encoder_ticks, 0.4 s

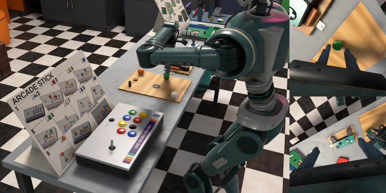R joints -23 134 45 117 131 -83 51, 353 -222 1147, 0 0 -100, 0 100 0, 110. L joints 77 12 -84 91 -103 93 -60, 432 -13 916, 0 0 -100, -67 75 0, 39. Torso joints 403. Base. Camera -300 1214 1629, 49 -69 -53, -81 -58 1
1787,3570,2558,3385,3540,1105,2624,110,2926,2188,1090,3087,880,3110,1363,39,403,0,0,2048

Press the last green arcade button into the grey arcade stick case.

1786,3570,2558,3385,3540,1105,2624,110,2914,2191,1081,3083,867,3096,1359,39,403,0,0,2048
